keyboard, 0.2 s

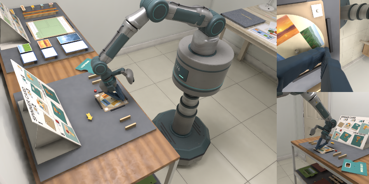R -31 908 907, 46 89 1, 89 -46 3, 0. Base. Camera 933, 5 68 73, 100 -7 0

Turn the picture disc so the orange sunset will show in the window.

> a1 w8 q8
